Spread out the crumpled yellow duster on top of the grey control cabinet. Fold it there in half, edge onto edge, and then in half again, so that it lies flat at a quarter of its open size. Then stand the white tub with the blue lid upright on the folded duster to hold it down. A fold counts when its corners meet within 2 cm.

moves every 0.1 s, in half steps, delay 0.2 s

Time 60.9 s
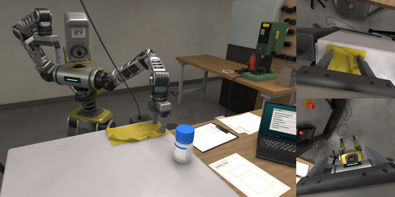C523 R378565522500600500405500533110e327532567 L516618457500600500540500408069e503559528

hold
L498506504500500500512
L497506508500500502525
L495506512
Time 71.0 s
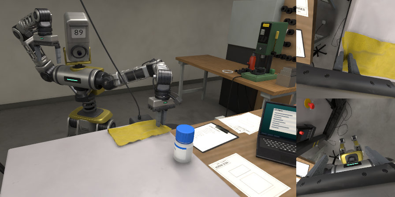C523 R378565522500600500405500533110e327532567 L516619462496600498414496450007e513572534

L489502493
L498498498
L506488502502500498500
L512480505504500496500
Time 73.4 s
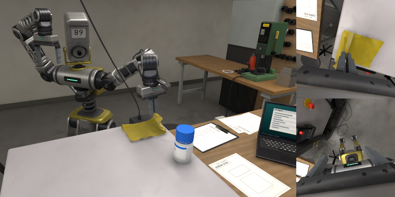C523 R378565522500600500405500533110e327532567 L505602454511599505413512451005e497557523

L440540473
L454546480502502498500
L471544486
L481538491500500500515
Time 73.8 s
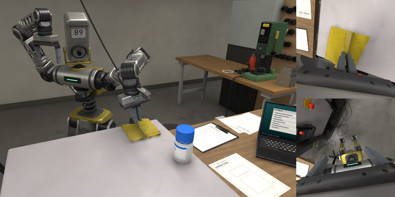C523 R378565522500600500405500533110e327532567 L491610448516599507414517453005e491556516

L492524495
hold
hold
L500496500500500500513
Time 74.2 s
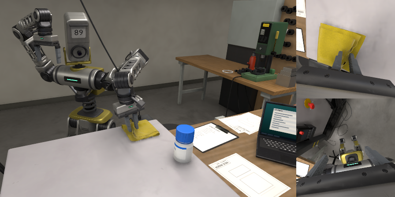C523 R378565522500600500405500533110e327532567 L489616447516598507414517453020e490557514

L496484498
L492468497498502500494
L496450502490502505500e512490521
L505438514483504509485e534492545
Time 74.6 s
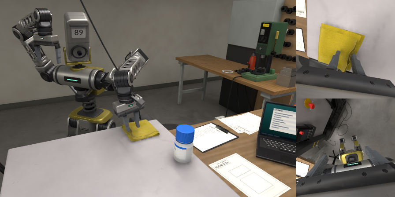C523 R378565522500600500405500533110e327532567 L488612447516599507413517453027e489556514

L516444529477510512500
L519460535475514512500
L510480523483510507500
L503494508
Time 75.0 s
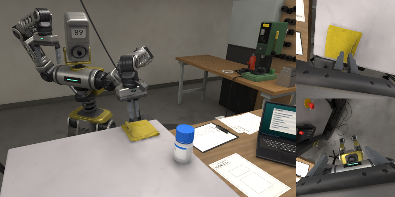C523 R378565522500600500405500533110e327532567 L490601452507599490410503457012e500556527

hold
hold
L516514499503512508503
L536530495507526513497
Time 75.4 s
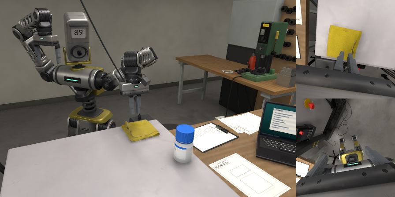C523 R378565522500600500405500533110e327532567 L491600453506599487409501459012e501557530

L553548490507540513500
L559556489505546512500
L544556494503532508500
L522550496500514502500
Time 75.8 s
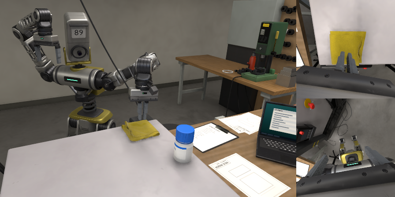C523 R378565522500600500405500533110e327532567 L502611451493599492401492487009e506566527

L506538498
L500526500
L500514500
L498504500500500500518
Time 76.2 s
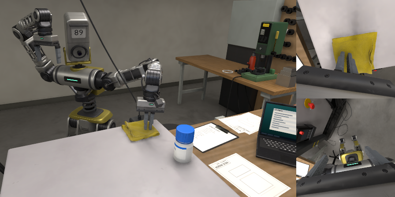C523 R378565522500600500405500533110e327532567 L503618450493599492401492490009e508570526

L490504499502500496500
L482504499501500492529
L478504498501498492500
L478504498500498496519
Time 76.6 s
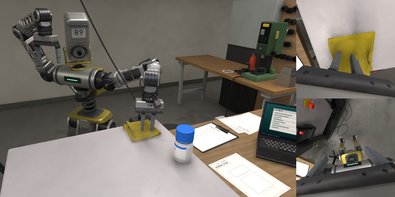C523 R378565522500600500405500533110e327532567 L501618450496600493401495490046e508569526

L478504498500500498500
L478504498500500498520
L476504496
L478504496502500500519
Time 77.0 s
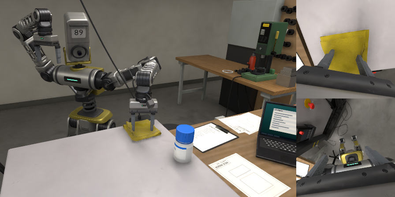C523 R378565522500600500405500533110e327532567 L497618450499600492401498490085e506567526

L478504498
L478500498500500500500
L486486499
L494468502500498502490
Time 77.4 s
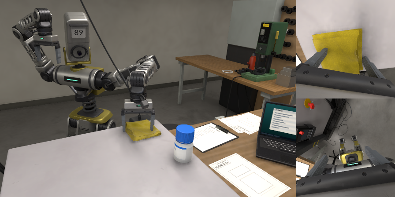C523 R378565522500600500405500533110e327532567 L492618449500600493401499490104e504565524

L499450512498484500500
L498442520498468498482
L498448524496464496500
L500462522496470496500e502484522
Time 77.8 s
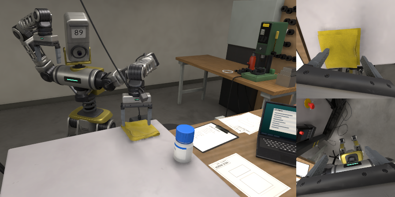C523 R378564522500600500405500533110e327532567 L491607452502600492403500475084e503561527

L501480514498482496500e503494512
hold
hold
hold
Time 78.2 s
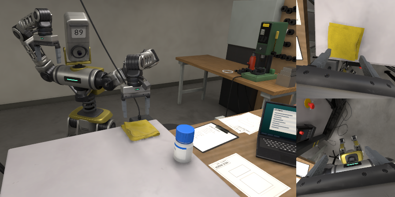C523 R378565522500600500405500533110e327532567 L491603455505599490407501464084e503559530

L496504494502520500494
L491508487504540498484
L488512481506552498500
L488512479508560497492
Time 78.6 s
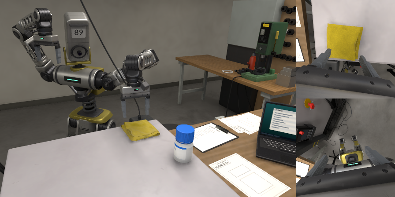C523 R378565522500600500405500533110e327532567 L491604453504600491403502478068e503559528

L488514479506564498500
L486514477506564500490
L486514477506564500500
L486514477506566500491
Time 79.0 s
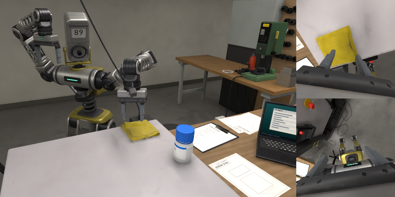C523 R378565522500600500405500533110e327532567 L488607449502600495403504524050e500561522

L486514479504566500500
L488514481504564502495
L488518481504556500500
L491524483502544500500
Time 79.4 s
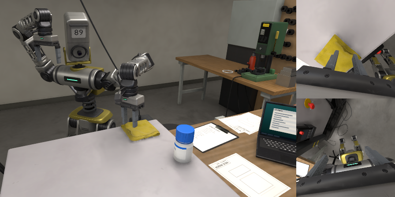C523 R378565522500600500405500533110e327532567 L485610444501600498425502567036e496562516

L495530490500526498500
L500532498498508498500
L500528500
L500520500498500500500
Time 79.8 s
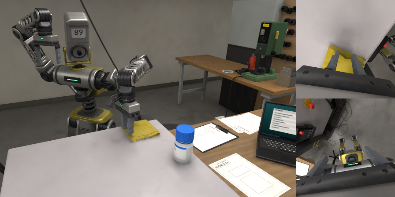C523 R378565522500600500405500533110e327532567 L484617442502600498441502581036e496564514

hold
L502506500500500500504
hold
L504506498502498500504
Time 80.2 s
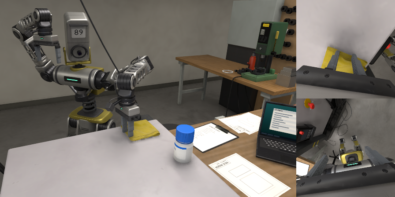C523 R378565522500600500405500533110e327532567 L484618442502600497442503581040e496565514

L504506496
L504506496
L504506498500500500500
L502504498
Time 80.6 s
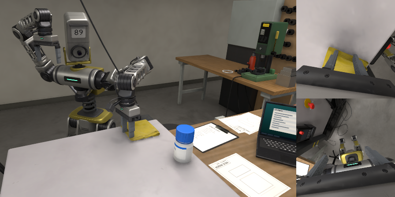C523 R378565522500600500405500533110e327532567 L484618441502600498441502581044e496565513

L504488498
L506468500500498500510
L518450503500490502500
L533442505502480502507
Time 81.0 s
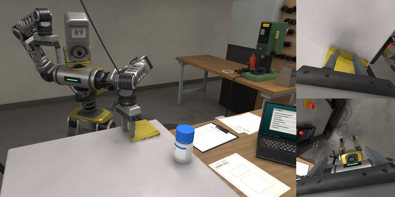C523 R378565522500600500405500533110e327532567 L485615441501600498441502581053e495564513

L537448505502476502500
L532460503502480502500
L520478500502488500500
hold
